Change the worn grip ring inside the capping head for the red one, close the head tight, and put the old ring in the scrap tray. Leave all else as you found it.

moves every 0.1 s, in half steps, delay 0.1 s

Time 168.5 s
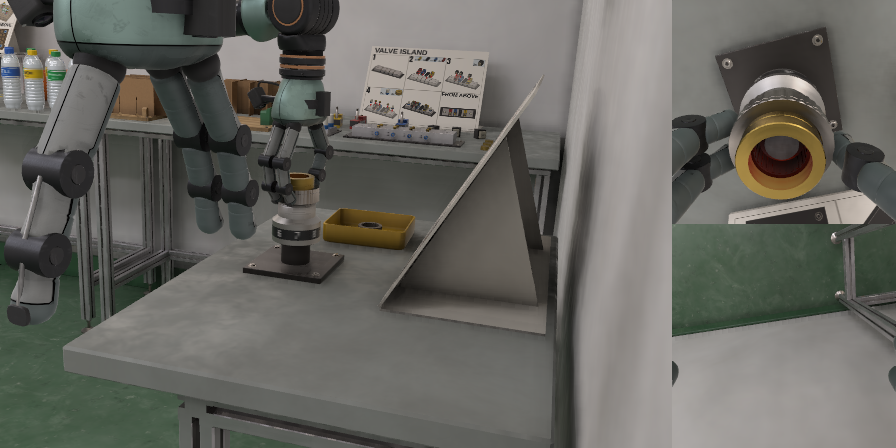C515 R477527335500600500540500592126t500425646i512574647m488574647e407494364 L489554484500600500558500581050t500534645i512466646m488467646e419499523

L494498500500542500500
L494498500500542500500
L493498501500540500500
L494498500502540501500
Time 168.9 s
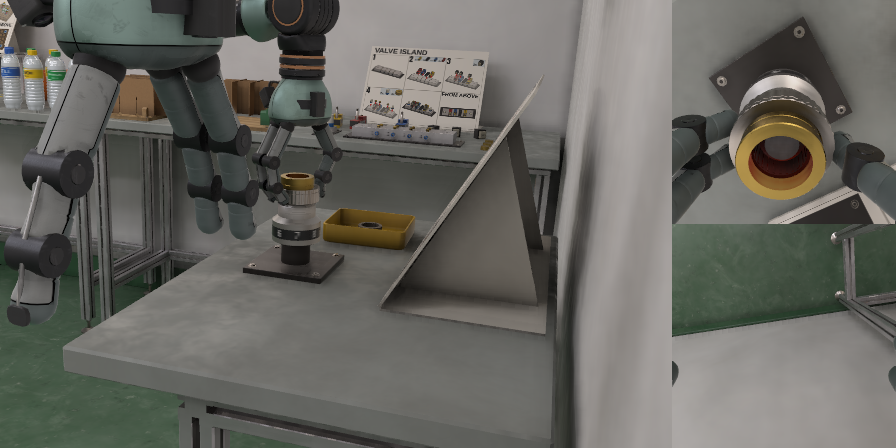C515 R477527335500600500540500592126t500425646i512574647m488574647e407494364 L489554484500600500582500558050t500534645i512466646m488467646e419499523

L496498500502540501500
L495498502500542500500
L495498502500540500500
L495498502500540500500
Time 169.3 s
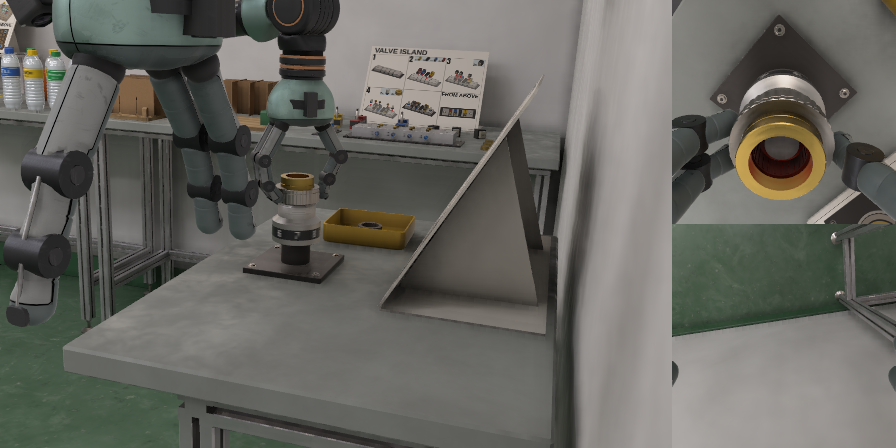C515 R477527334500600500540500592126t500425646i512574647m488574647e407494364 L489554484500600500595500532050t500534645i512466646m488467646e419499522

L495498502502542501500
L495498502500542500500
L495498502500540500500
L495498502500542500500
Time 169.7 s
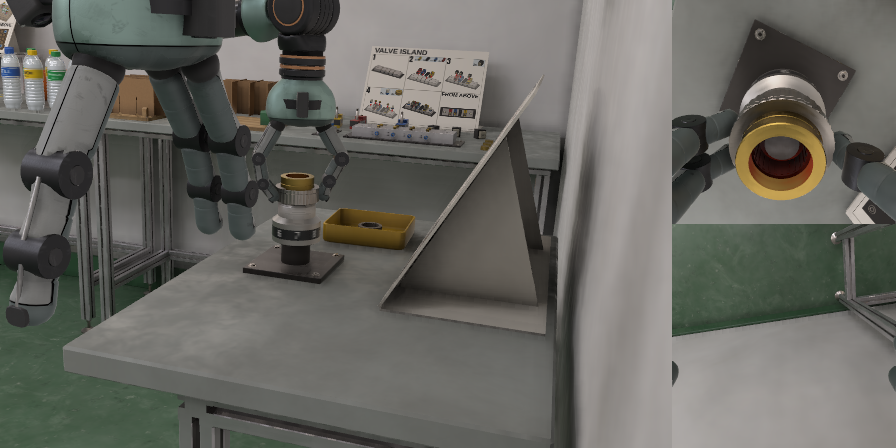C515 R477527334500600500540500592126t500425646i512574647m488574647e407494364 L489554483500600500600500506050t500534645i512466646m488467646e419499522

L497498503502542501500
L497498503500542500500
L497498503501536498500
L497498503501528498500
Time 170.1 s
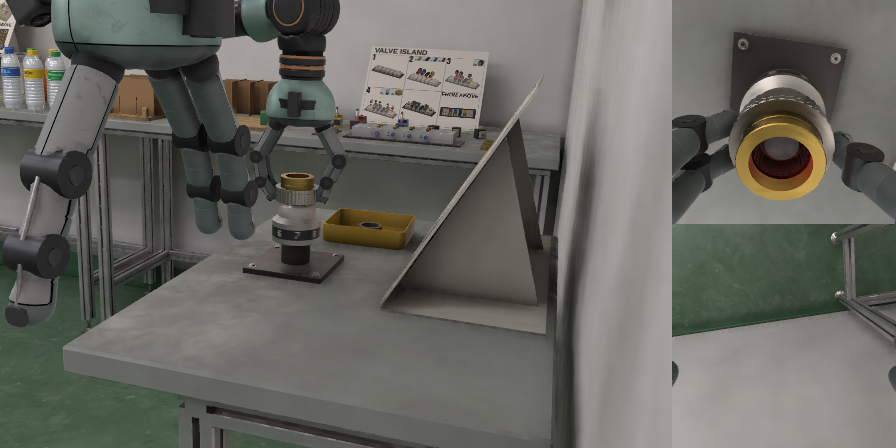C515 R477527334500600500540500592126t500425646i512574647m488574647e407494364 L489554483500600500597500474050t500534645i512466646m488467646e419499522

L497498503500518500500
hold
L497498503500502500500
hold
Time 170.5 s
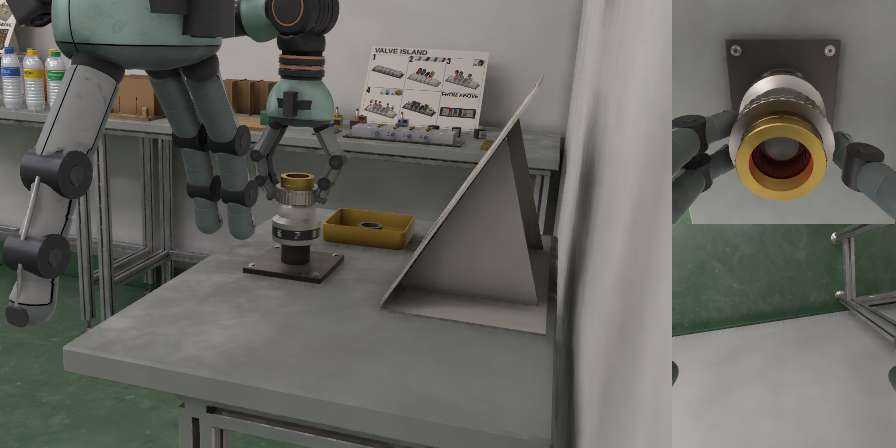C515 R477527334500600500540500592126t500425646i512574647m488574647e407494364 L489554483500600500594500466050t500534645i512466646m488467646e419499522

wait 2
Lt500472492i500522495m500521495
Lt500490498i500508499m500507499
Lt500501500i500499500m500499500
Lt500502500i500498500m500498500
Lt500502500i500497500m500497500
Lt500503500i500496500m500496500
Lt500511500i500490500m500489500
Lt500512500m500491500
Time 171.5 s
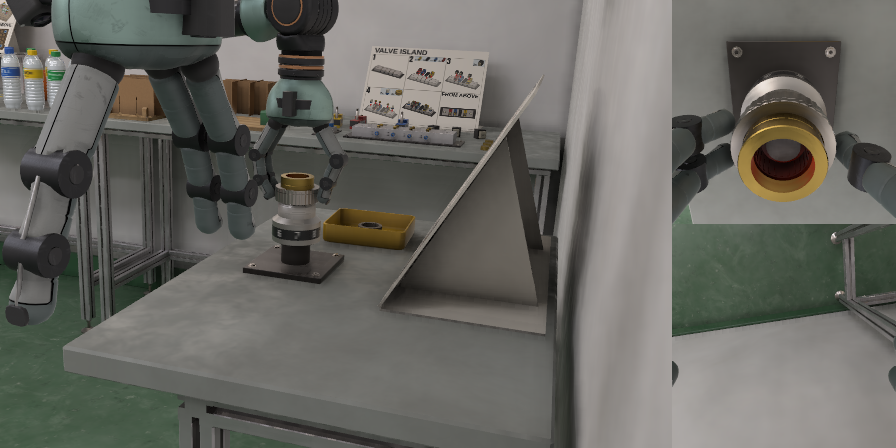C515 R477527335500600500540500592126t500425646i512574647m488574647e407494364 L489554483500600501594500467062t500540645i512461647m488461646e419499522

Lt500508500m500493500
Lt500502500
L498498499500498500500
L498498499500480500500
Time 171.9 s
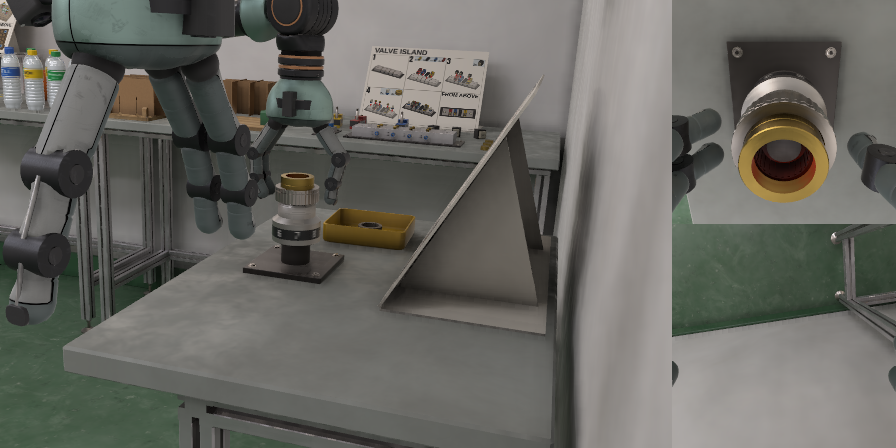C515 R477527335500600500540500592126t500425646i512574647m488574647e407494364 L489554483500600501594500467076t500548645i512454646m488455646e419499522

L497498501500458500500
L497498501500432500500
L497498501500412500500
L498498499500400500500
